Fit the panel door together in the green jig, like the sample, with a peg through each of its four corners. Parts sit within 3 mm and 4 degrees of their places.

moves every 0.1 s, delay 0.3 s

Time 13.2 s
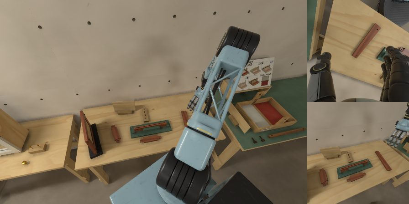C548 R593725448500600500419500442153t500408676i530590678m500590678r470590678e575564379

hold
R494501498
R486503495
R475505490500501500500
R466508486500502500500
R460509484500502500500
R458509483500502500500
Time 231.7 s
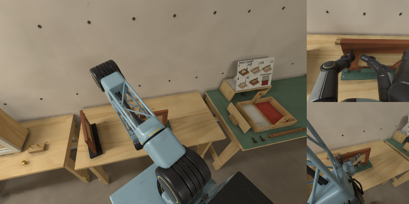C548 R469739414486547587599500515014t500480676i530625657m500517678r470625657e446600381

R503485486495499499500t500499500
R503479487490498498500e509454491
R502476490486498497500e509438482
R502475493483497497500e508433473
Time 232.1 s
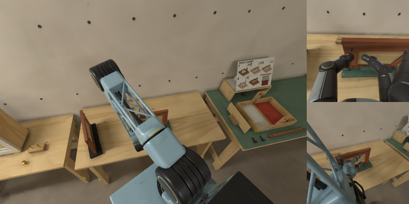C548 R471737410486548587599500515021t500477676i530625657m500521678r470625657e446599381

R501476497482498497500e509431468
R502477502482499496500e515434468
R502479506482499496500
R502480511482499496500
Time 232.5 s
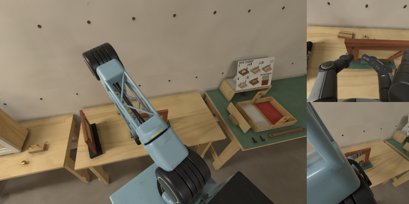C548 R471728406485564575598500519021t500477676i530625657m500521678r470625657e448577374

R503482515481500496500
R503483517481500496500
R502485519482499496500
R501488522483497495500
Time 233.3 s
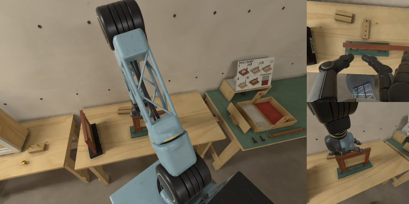C548 R472715415493593536597499522022t500477676i530625657m500521678r470625657e475539362

R500501536487488495500
R501502536487488495500
R500503535488488495500
R499504534488488495500
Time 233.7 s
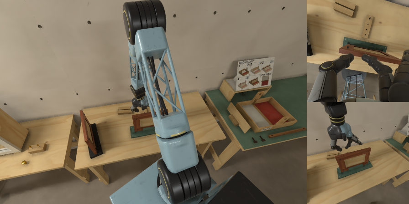C548 R473715429496598518592497538022t500477676i530625657m500521678r470625657e491541371

R499506533489488495500
R500509531490488495500
R500514529492487494500
R500519528494485494500
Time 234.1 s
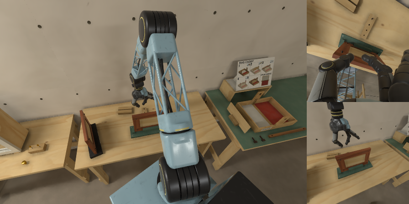C548 R473717442503600500584498554022t500477676i530625657m500521678r470625657e501550383

R499523526495484494500
R499524525495484493500e489541518
R499525525496485493500
R499526526496485493500
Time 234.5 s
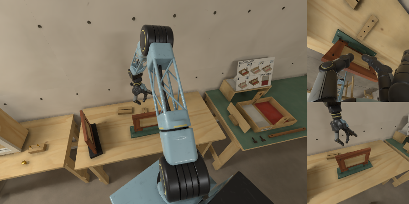C548 R474723454512599490571499570022t500477676i530625657m500521678r470625657e501565392

R499527526496484493500
R498528526496484493500
R498530525497485493500
R498532524497485494500
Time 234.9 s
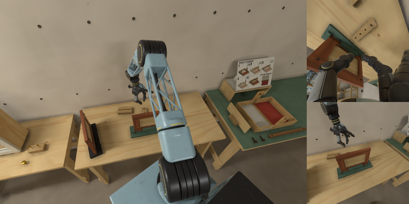C548 R474733465524596486554499584022t500477676i530625657m500521678r470625657e496583400

R498534522498486494500
R498536521499487494500
R498539518500488495500
R497541516500488495500
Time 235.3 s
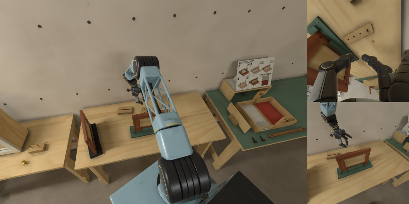C548 R473745475535593487534501594022t500477676i530625657m500521678r470625657e489604404

R499541515501489496500
R499540514501491496500
R500533510501494498500
R500525504
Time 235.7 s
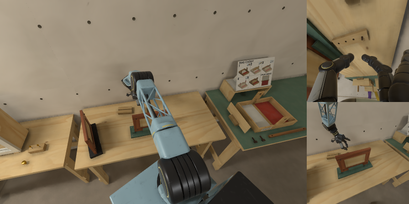C548 R473761482544589491518501598022t500477676i530625657m500521678r470625657e482628404

R500514502
R499509500
R499504500
hold
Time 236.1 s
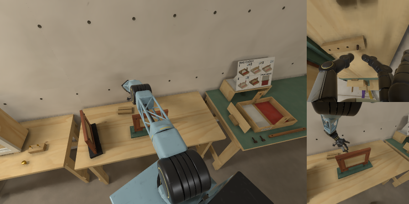C548 R473773486546588494512501599022t500477676i530625657m500521678r470625657e479648401

R500500500
hold
hold
R501501500
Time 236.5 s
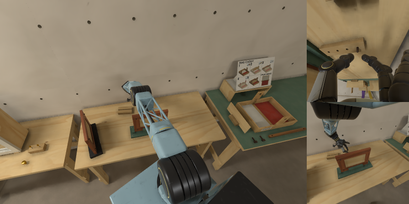C548 R473775486546588495511500599022t500477676i530625657m500521678r470625657e479651400

R501502500
R501504499
R501505499
R501506500
R500506500
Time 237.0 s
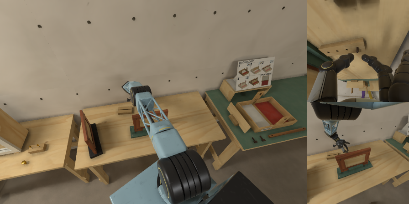C548 R473776486546588495511500599022t500477676i530625657m500521678r470625657e479651400

R500506500
R500506500
R501505500
R500504500
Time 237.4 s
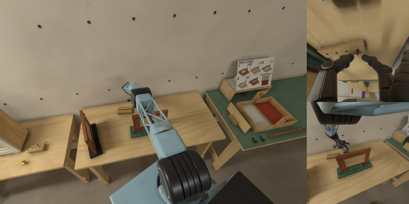C548 R473778486546588495511500599022t500477676i530625657m500521678r470625657e479654399

R500503500
R500504500
R500504500
R500503500
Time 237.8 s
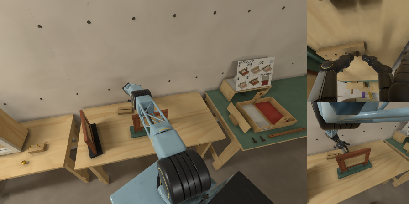C548 R473780486546589495511500599022t500477676i530625657m500521678r470625657e479657399

hold
R500500499
hold
hold
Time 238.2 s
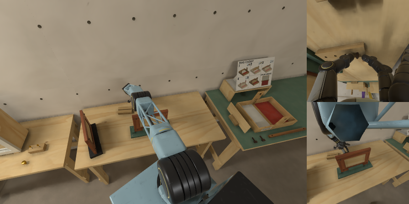C548 R473781486546588495511500599022t500477676i530625657m500521678r470625657e479660398

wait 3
Rt500503500m500496500
Rt500505500m500494500
hold
Rt500505500m500494500
Rt500505500m500494500
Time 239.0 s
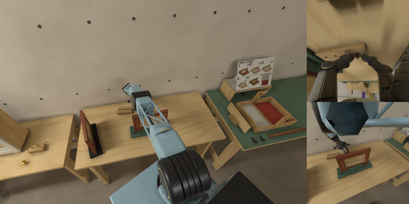C548 R473781485546588495511500599021t500477676i530625657m500521678r470625657e479660398

Rt500505500m500494500
Rt500505500m500494499
Rt500502499i500499501m500496498
Rt500505498i500496503m500491496r500496503
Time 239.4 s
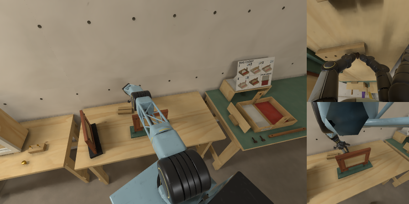C548 R473781485546588495511500599008t500483676i530625657m500514679r470625657e479660398

Rt500507496i500493506m500486493r500493506
Rt500505498i500493506m500491496r500493506
Rt500503498i500492506m500493497r500492506
Ri500492506r500492506
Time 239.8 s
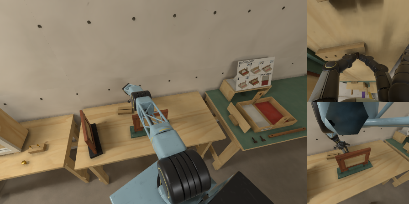C548 R473781485546588495511500599004t500484676i530624658m500512679r470624658e479659398

Ri500492506r500492506
Ri500492505r500492505
hold
hold
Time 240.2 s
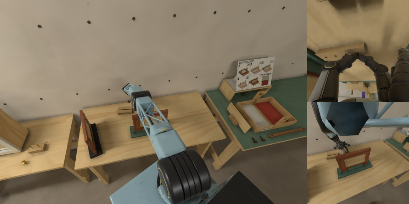C548 R473781485546588495511500599004t500484675i530614665m500511678r470615665e479660398

Rt500504499i500496502m500494498r500495503
hold
hold
Ri500506496r500506496
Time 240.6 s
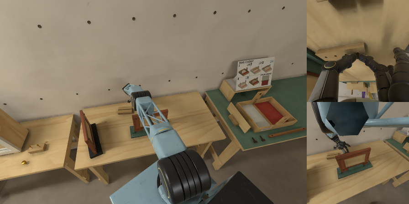C548 R473782485546588495511500599004t500484675i530606670m500511678r470606670e479660398

Rr500506496
Rr500506496
Ri500506496r500506496
Ri500506496r500506496
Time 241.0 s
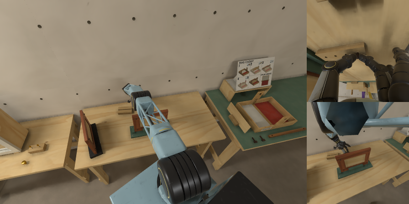C548 R473781486546588495511500599004t500484676i530606670m500511678r470605671e479660398

Ri500506496r500506496
Ri500506496r500506496
hold
hold
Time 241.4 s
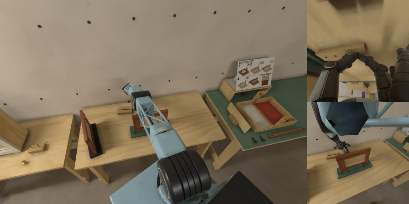C548 R473781486546588495511500599004t500484676i530614665m500511678r470613666e479659398

R500498500
R500497500
R500495500
R501495499
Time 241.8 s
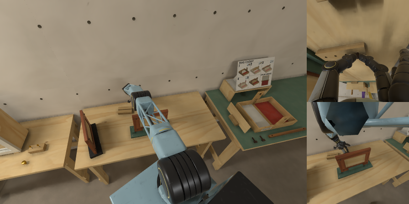C548 R473781485546588495511500599004t500484676i530618662m500511678r470617663e479660398

R500493500
R500491500
R500490500
R500490500
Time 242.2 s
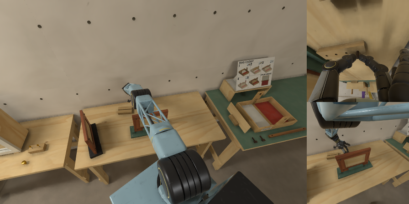C548 R474780485546588495511500599004t500484676i530618662m500511678r470618663e479656399

R500491500
R500491500
R500493500
R500494500
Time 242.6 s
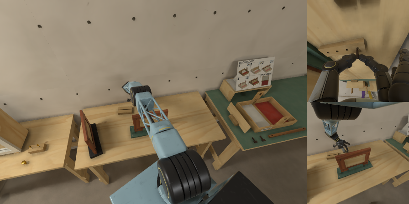C548 R473776486546589495511500599004t500484676i530618662m500511678r470618663e479651400

hold
hold
hold
R500492498
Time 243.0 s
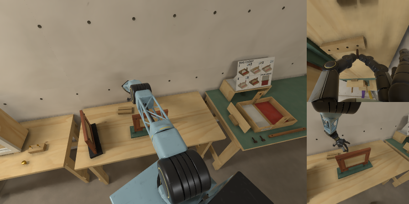C548 R473773486546589495511500599004t500484676i530618662m500511678r470618663e479647401

R501482496
R503469493500502501500
R505463488500505501500
R506459488500509503500
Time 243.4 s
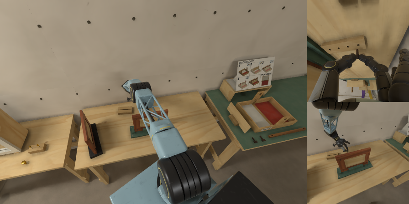C548 R474771485546588495511500599004t500484676i530618662m500511678r470618663e479645401

R507460487500513504500
R510460487501515504500e520451503
R511461485501515504500
R512461484500515505500
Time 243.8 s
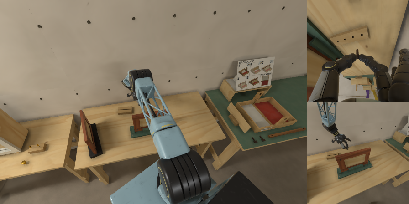C548 R475756481543590492520499598004t500484676i530618662m500511678r470618663e481624403

R513463483500515505500
R515468483502515505500
R516472482503515506500
R517475481504515507500
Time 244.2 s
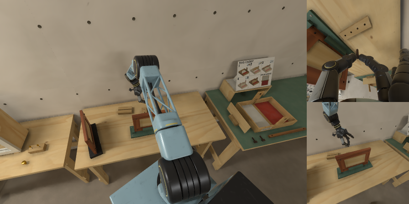C548 R480741474535593486540499592004t500484676i530618662m500511678r470618663e489603404

R517476481505515507500
R518477481505515506500
R518476481504514506500
R518477482504514507500e529463486
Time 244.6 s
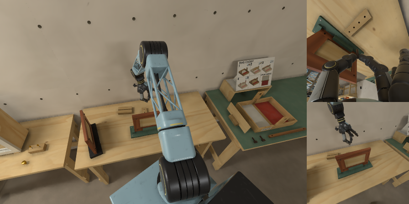C548 R486730467524596485558498582004t500484676i530618662m500511678r470618663e497584400

R519478482505514507500
R520480480505515506500
R519481478505514506500
R519486477507512506500
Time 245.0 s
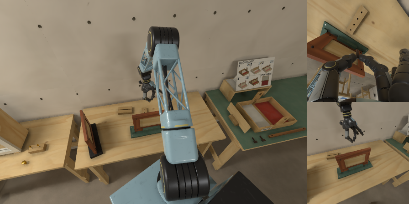C548 R493721459513599489574498568004t500484676i530618662m500511678r470618663e507568395

R520491476510510506500
R520495474512509506500
R518497472513509506500
R518498471513509506500
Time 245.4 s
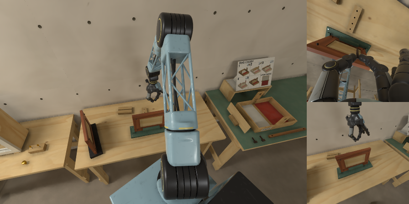C548 R501714450503600497585499553004t500484675i530618662m500511678r470618663e516553387

R518498471512509505500
R519498472512509505500
R518499472512509505500
R519500472513509506500
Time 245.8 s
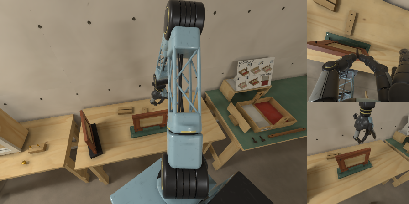C548 R508713439496599516591497541004t500484675i530618662m500511678r470618663e522542378

R519501473513508506500e517496493
R518503475513508506500
R515505477513507505500
R514509479514505504500
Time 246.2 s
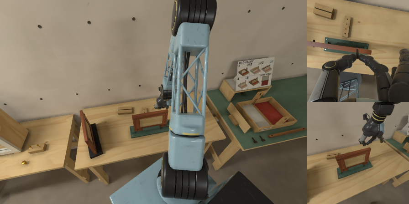C548 R516712428492594534596498528004t500484675i530618662m500511678r470618663e527537373

R512513483515502504500
R510517485516500504500
R509519487516500504500
R507520489516500503500
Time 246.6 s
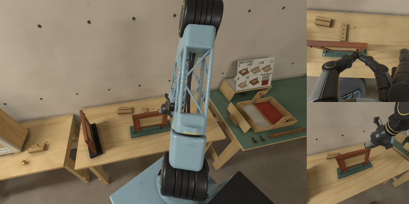C548 R522714420489585552598500520004t500484675i530618662m500511678r470618663e533539374

R507520491516500503500
R505522495515501503500
R504524499515502504500
R502527503514502503500
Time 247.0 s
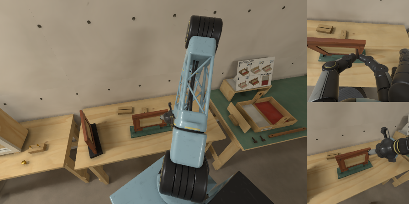C548 R525721415486571569598500520004t500484675i530618662m500511678r470618663e543556386

R500529507513503503500e508570525
R499530509512503502500e499567521
R498524512509502501500
R497516513
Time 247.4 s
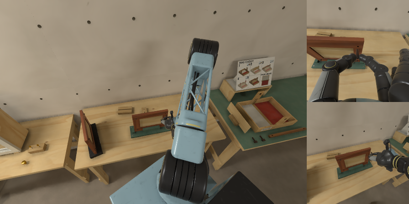C548 R527730415485555582598500518004t500484675i530618662m500511678r470618663e552581398

R498507511
R498504506
hold
hold
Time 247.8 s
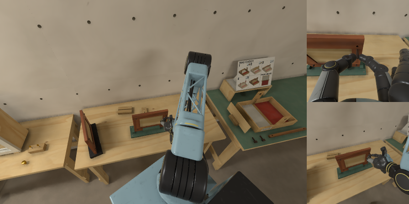C548 R526738420486546587599500516004t500484675i530618662m500511678r470618663e552600403

hold
hold
hold
R500500501
R500500502
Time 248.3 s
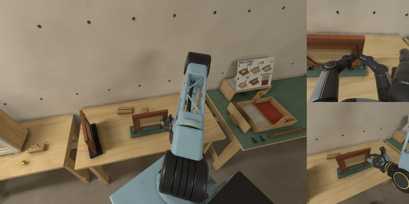C548 R526739421486547587599500516004t500484675i530618662m500511678r470618663e552600404

R500500504
R500500504
R500500504
R499500503
R499500503
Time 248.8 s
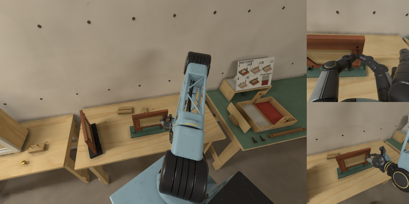C548 R526739422486547587599500516004t500484675i530618662m500511678r470618663e551600404

R499500503
hold
R500500502
R500500502
